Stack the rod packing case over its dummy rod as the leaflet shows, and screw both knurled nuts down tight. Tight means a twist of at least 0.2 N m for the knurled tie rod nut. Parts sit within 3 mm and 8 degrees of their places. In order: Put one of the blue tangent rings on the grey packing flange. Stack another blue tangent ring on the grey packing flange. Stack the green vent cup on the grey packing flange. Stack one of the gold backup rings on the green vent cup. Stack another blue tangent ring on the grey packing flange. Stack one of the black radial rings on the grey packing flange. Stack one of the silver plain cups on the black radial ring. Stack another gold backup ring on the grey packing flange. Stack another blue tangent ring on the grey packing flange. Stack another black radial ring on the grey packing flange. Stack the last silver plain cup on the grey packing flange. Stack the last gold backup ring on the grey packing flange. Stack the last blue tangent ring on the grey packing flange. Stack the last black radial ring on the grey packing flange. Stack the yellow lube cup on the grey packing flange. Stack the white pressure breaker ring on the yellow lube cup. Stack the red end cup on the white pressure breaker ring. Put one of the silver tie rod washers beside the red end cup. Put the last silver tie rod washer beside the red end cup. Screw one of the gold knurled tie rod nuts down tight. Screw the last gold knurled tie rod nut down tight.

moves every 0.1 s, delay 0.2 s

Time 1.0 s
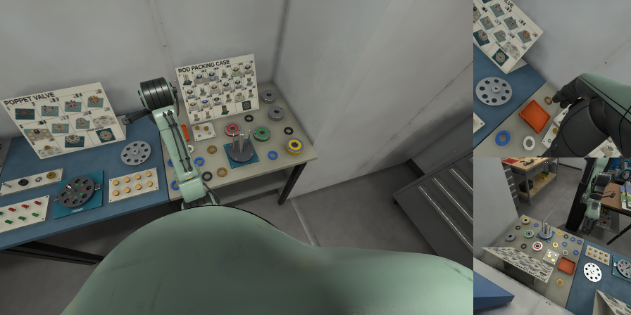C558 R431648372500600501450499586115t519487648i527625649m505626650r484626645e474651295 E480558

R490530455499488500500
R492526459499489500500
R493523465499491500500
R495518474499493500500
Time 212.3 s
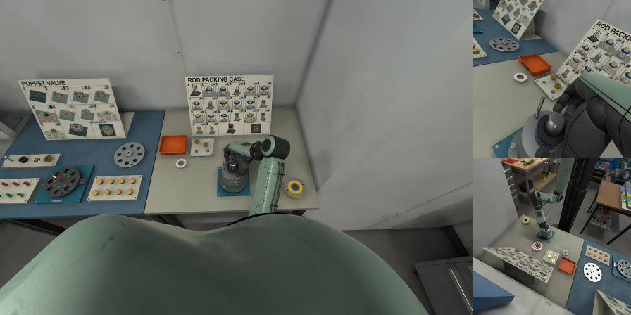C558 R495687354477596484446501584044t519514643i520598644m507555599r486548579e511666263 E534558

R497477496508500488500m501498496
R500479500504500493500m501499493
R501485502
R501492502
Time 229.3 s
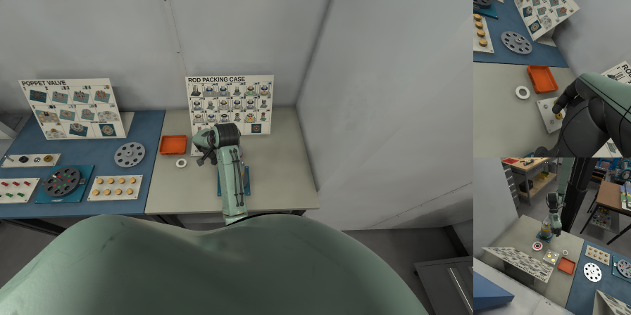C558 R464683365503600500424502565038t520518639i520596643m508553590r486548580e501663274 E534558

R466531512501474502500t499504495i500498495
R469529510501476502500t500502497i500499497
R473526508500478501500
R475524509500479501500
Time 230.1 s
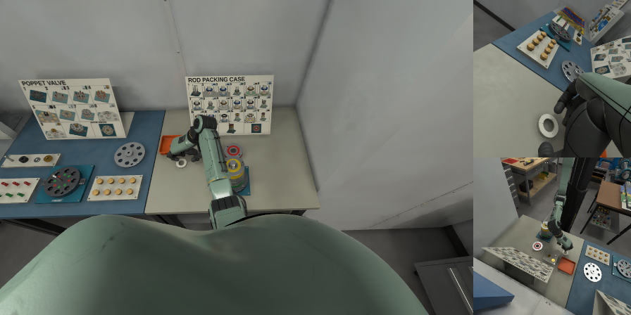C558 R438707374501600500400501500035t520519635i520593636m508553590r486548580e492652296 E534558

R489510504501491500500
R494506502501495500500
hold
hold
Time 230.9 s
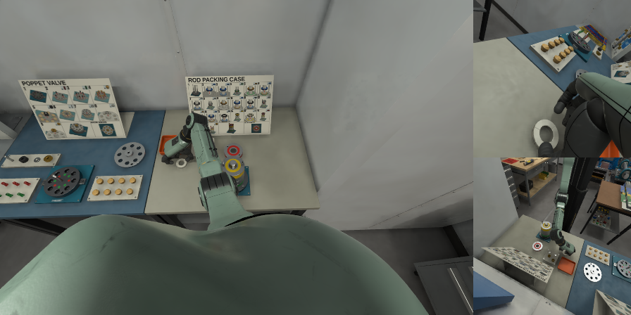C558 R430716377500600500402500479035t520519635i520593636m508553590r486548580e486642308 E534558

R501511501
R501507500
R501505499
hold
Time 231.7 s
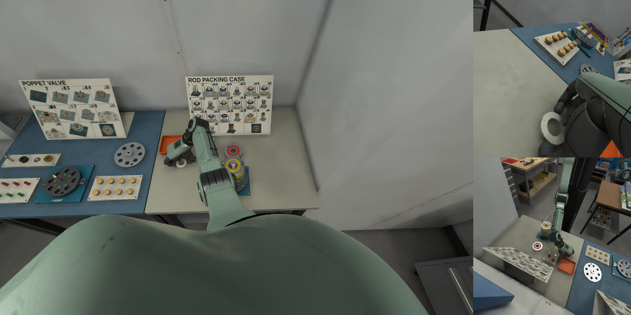C558 R431722377500600500402500479032t521521632i521591632m508553590r486548580e485640311 E534558

Rt499504502i500494500m500500498r500500498
Rt499510500i501489498m500499496r500500496
Rt500516497i502485495
Rt501515497m500500496r500500496
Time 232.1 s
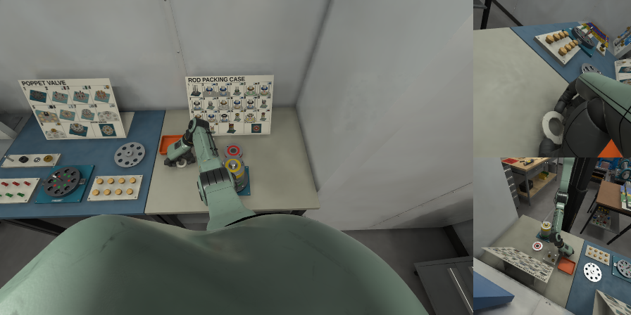C558 R431723377500600500402500479029t521523631i522589631m508553589r486548579e485639311 E534558

R500499500t502516493i503485494m500500496r500500497
R500496499m500500496r500500497
R500491500m500500496r500501497
R500486500t501515495m500500496r500501497
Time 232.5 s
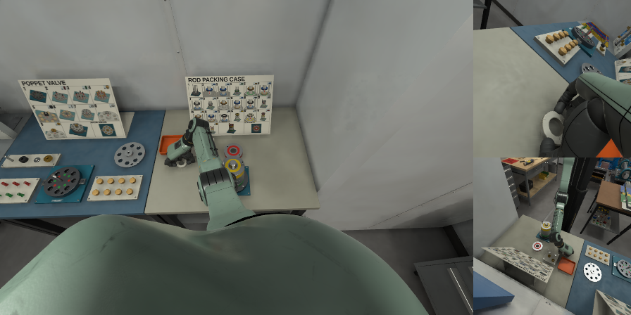C558 R431723377500600500402500479027t521524631i522588631m508552584r486548574e485640310 E534558

R500484499
R500484499m500500497r500501497
R500488501
R500495501m500501497r500501498
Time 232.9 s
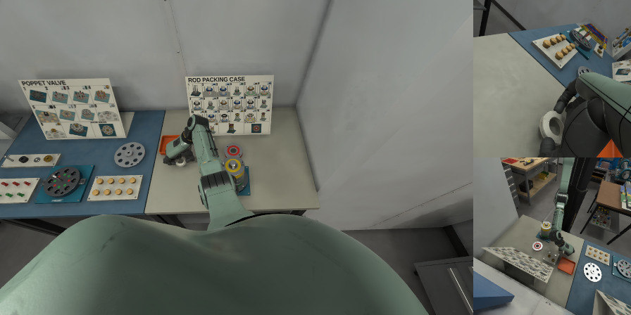C558 R431717377500600500402500479027t522524629i523588631m508552579r486549571e486642308 E534558

R500499500
Rm500501498r500502499
hold
R502497499500501500500
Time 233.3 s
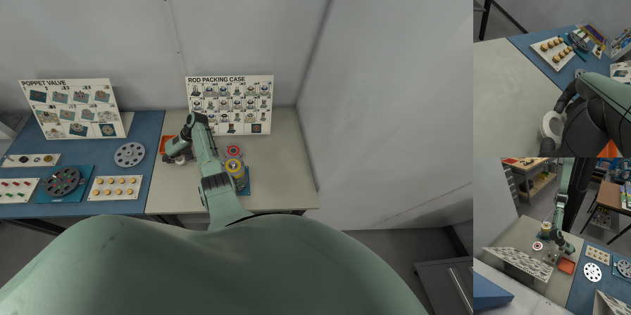C558 R431714377500600500402500479028t522524630i523588631m508553576r486551568e486642308 E534558

R506492498501504500500
R511487496502507501500
R516483494503509501500
R518480493503511500500
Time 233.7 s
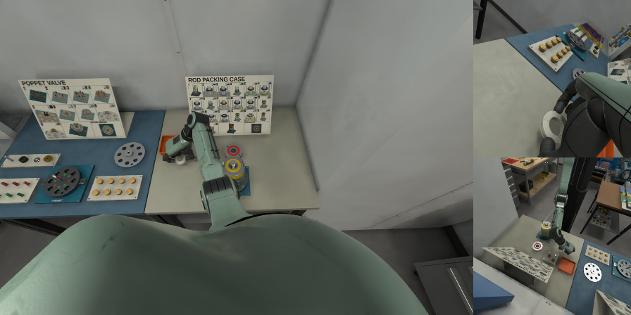C558 R434711376500600502401500485028t522524630i523588631m508554575r486552567e489646303 E534558

R519478492503512500500
R520476491503513500500
R521476491503514500500
R523474490504515500500
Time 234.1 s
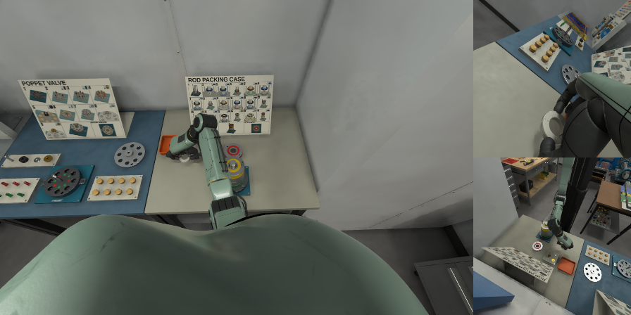C558 R442701373500600507400500503028t522524629i523588631m508554575r486552567e494655291 E534558

R527471489505516499500
R530468488505518499500
R534464488505520498500
R537462488505522497500
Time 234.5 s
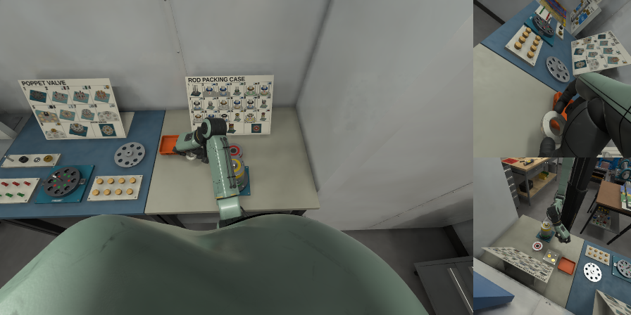C558 R454688369503599514404499528028t522524629i523588631m508554575r486552567e500661278 E534558

R540465486505523497500
R542472483505523497500
R545481481505523496500
R546490480505522495500
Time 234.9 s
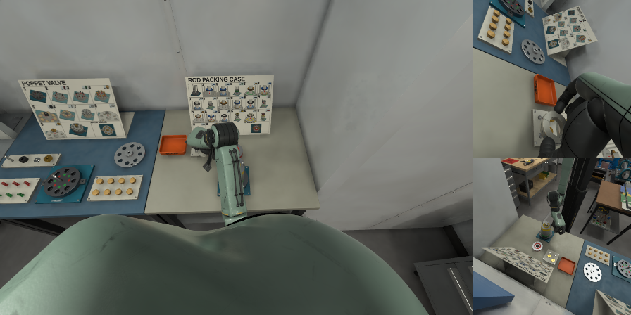C558 R472673363512597520419498558028t522524629i523588631m508554575r486552567e503665267 E534558

R542499483504520495500
R536508487503517495500
R526514492502513496500
R516516496501508497500
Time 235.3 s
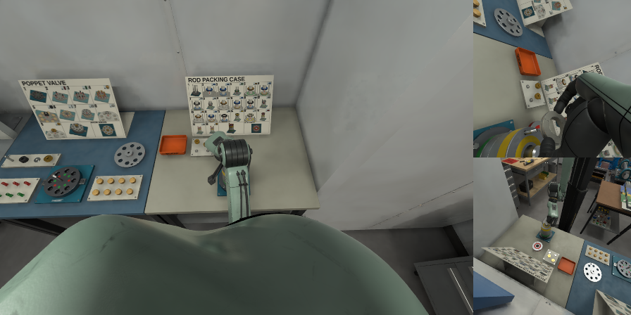C558 R490672355523595521439497580028t522524629i523588631m508554575r486552567e506668253 E534558

R507513498500504498500
R501509499
R500505501
hold
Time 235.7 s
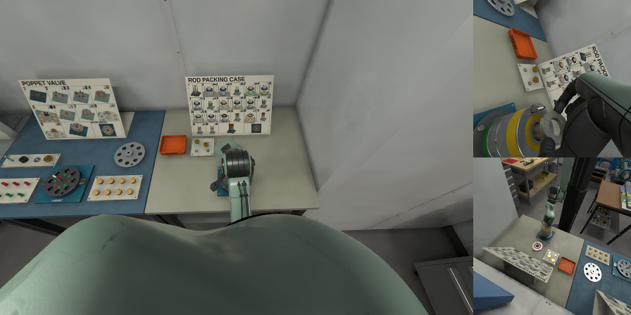C558 R495677354527594520446498584028t522524629i523588631m508554575r486552567e507668247 E534558

R500500500
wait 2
R499504499500500499500
R499509500
R502508502499500502500
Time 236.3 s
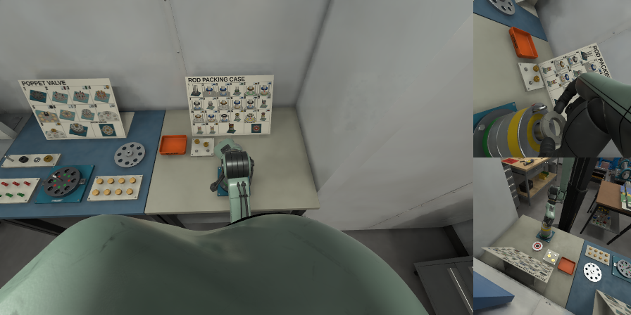C558 R495678354528594520446498584028t522524629i523588631m508554575r486552567e507668246 E534558

R506504504497500505500
R506502503494500510500
R504503502491500514500
R503504502490500516500
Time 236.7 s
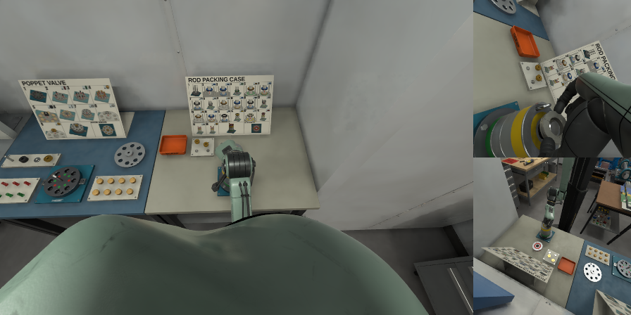C558 R496681355523596517446498584028t522524629i523588631m508554575r486552567e507668249 E534558

R503505502490501516500
R501506501493501510500
R500508500
R499506499500500501500
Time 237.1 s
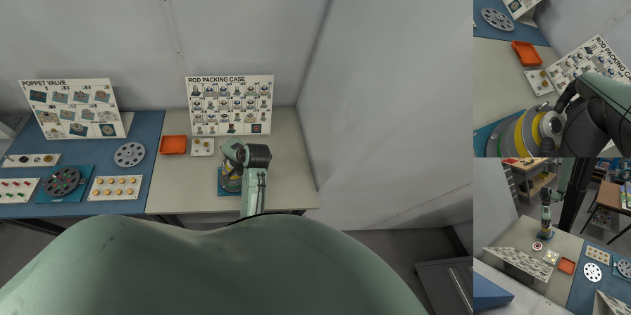C558 R495683355503600504446498584028t522524629i523588631m508554575r486552567e508667254 E534558

hold
R500500500
hold
Rt502512497i501488496
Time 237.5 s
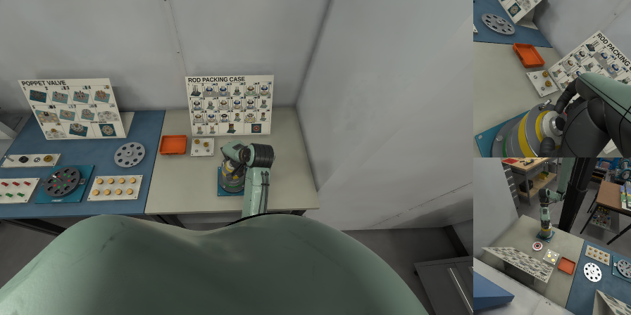C558 R495685355499600502447498585028t522524629i523588631m508554575r486552567e508667254 E534558

Rt500505499i500495499
Rt500499500i501500500
Ri500501500
Rt499499500
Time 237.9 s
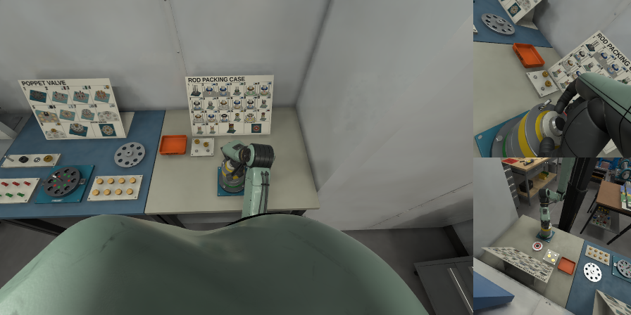C558 R495685355499600502447498585029t522523630i522589631m508554575r486552567e508667254 E534558

Rt500499500i500501500
Rt497497503i500502502
Rt501492509i499505508m500499503r500499503
Rt497490513i497507512m500498508r500499506
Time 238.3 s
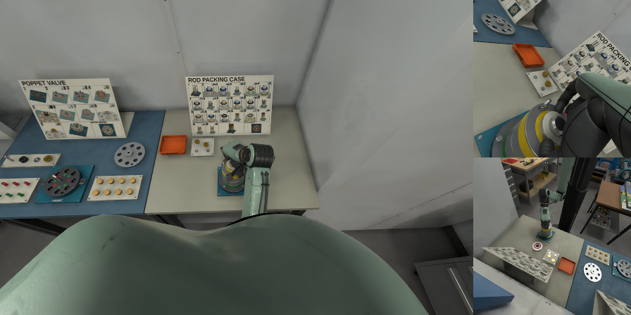C558 R495685355499600502447498585032t522521631i523591632m508554575r486552567e508667254 E534558

Rt501490512i498503509m500499510r500499506
R501506499t496492507i498504506m500499508r500499506
Rt499491504i499504504m500501506r500498505
Rt495492501i499502501m500501504r500498505
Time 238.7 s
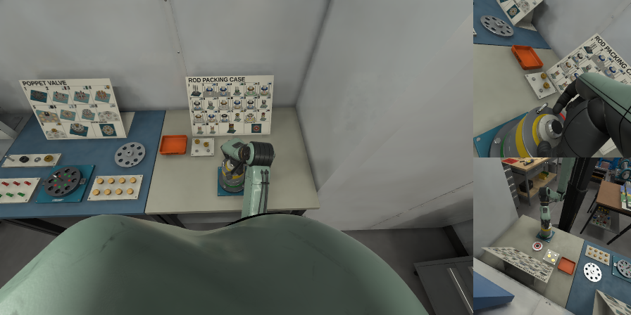C558 R495682356500600502447498585033t521522641i520597644m508552585r486551574e508667257 E534558

Rt493493500
Rt494493499
Rt495493499i500503500r500500501
R502510500t498493499
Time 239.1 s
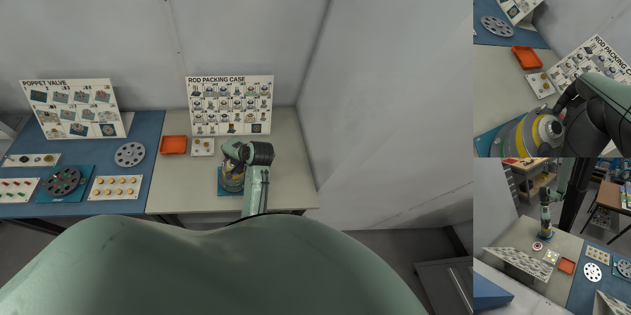C558 R495682356499600503447497585036t518520641i519597644m508553589r486549579e508667256 E534558

R502505499t500493500
R501500499t502494501i500503501
R501492500
R500484500t503501500
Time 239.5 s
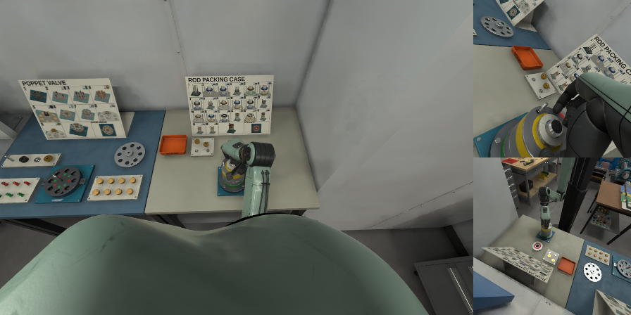C558 R495682355499600503447497585044t516513640i520599644m508553589r486549580e508667255 E534558

R500483500t503502502i500499500
R500487500t502503502
R500493500t501501502
R500498500i500499500
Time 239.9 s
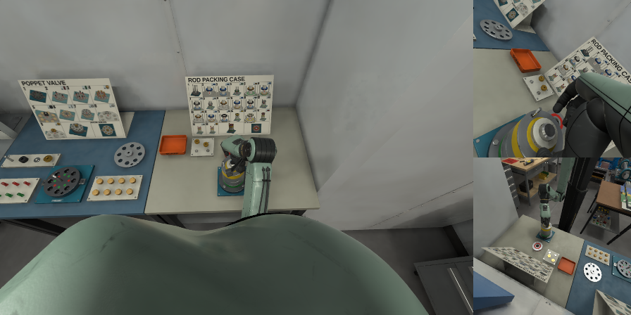C558 R495676355499600502447498585043t519514641i520599645m508553589r486549580e509667258 E534558

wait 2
Rt500499500i500501500m500500501
Rt501494503i501507503m499500512r500499505
Rt502485506i504516506m498509535r499501527
Rt498481505i505522504m498540554r498530558
